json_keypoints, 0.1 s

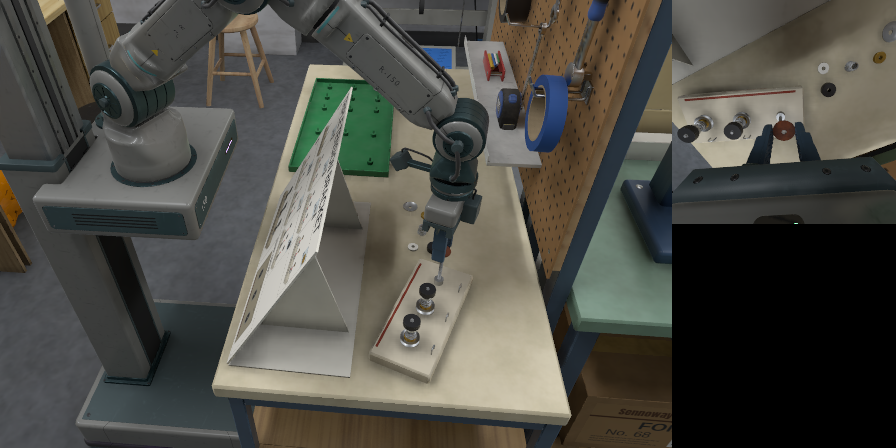R 613 -190 920, 0 0 -100, 36 93 0, 29. Base. Camera 504 -848 1546, -8 74 -66, 100 9 -1
{"arm": {"points": [612.5, -190.0, 1040.0, 603.9, -212.8, 920.0, 621.5, -167.3, 920.0]}, "base": [0.0, 0.0, 0.000]}

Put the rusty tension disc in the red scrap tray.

{"arm": {"points": [607.9, -149.3, 1051.9, 603.3, -162.9, 931.9, 612.9, -135.8, 931.9]}}
